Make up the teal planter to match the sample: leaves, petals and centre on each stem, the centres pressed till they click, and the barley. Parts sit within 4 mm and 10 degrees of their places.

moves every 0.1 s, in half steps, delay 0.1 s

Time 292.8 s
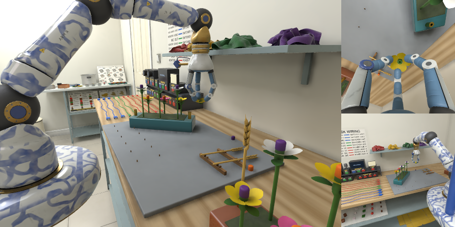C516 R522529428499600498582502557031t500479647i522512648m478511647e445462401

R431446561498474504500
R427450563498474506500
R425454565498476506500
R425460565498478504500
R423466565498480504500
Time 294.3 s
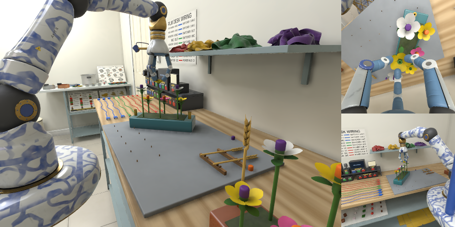C516 R486518458496600494556507583031t500479647i522512648m478511647e431458405

R500500500
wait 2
R500502500
R500506500500496500500
R500510500500494500500
R500510500
R500510500e494502506
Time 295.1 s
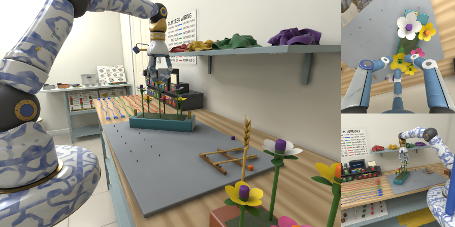C516 R486520458497600494554507584031t500479647i522512648m478511647e431458405

R500510500
R500510500
R500510498
R500510500
R498510500
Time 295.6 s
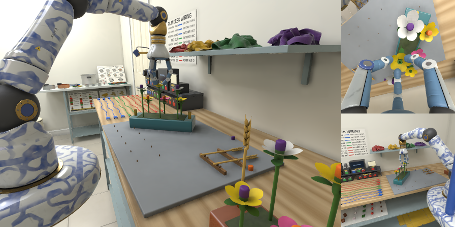C516 R486523458497600494554507584031t500479647i522512648m478511647e430459406

R500512500
R500508500
R500506500
hold
hold
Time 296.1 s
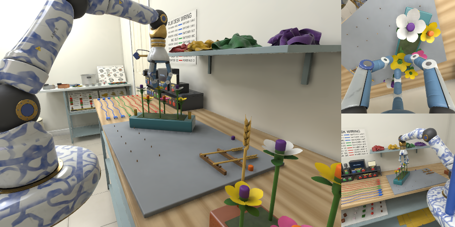C516 R486526458497600494554507584031t500479647i522512648m478511647e430459407

hold
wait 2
Rt500504498
Rt500500499i495498498m505499498
R500498500t500494500i501501499m499502499
Rt500489500i506504499m494505499
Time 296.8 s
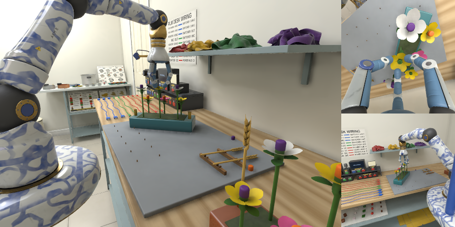C516 R486525459497600494554507584032t500478646i522512647m478511647e430459407

Rt500489500i507505499m493506499
Rt500493500i507505500m493505500
Rt500498500i503502500m497502500
hold
R500496498
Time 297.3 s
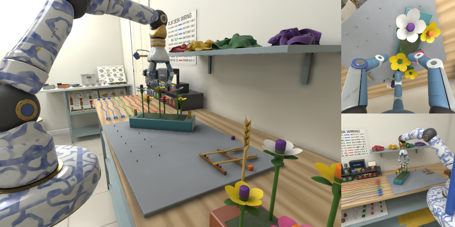C516 R486525459497600494554507584050t500467646i528516647m471517646e430459407

R502478496
R508464490
R532470462
R553484433
R565500417502500500500
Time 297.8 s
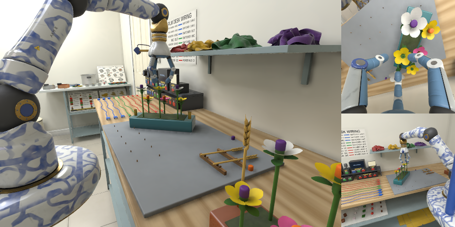C516 R491520453497600494554507584050t500467646i528516647m471517646e432457403

R567510415
R565516415
R565520417502500498500
R565524415e526502484
R565526415e530508488
